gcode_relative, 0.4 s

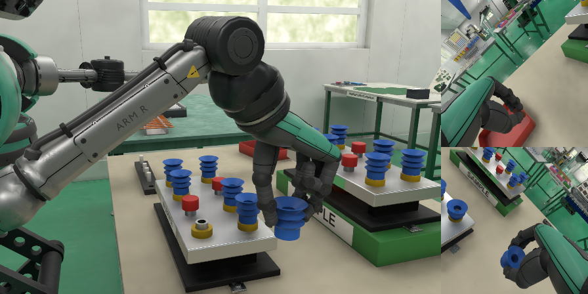R 459 -444 175, -1 1 -100, 97 23 -1, 29, tips 16 24 124, 24 66 125, 6 68 125, -10 43 56, -22 42 51. L 754 251 95, 19 -3 -98, -96 21 -19, 3, tips 15 -37 124, 23 -53 125, 6 -58 126, -10 -42 58, -22 -41 53. Base. Camera 244 -836 373, 31 92 -26, 95 -32 0

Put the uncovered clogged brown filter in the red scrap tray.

T1 G91 G1 X0.0 Y0.0 Z0.0 A0.0 B0.0 C0.0 S13.4
T2 G91 G1 X22.8 Y33.5 Z-42.8 A-0.5 B-0.1 C4.4 S0.0
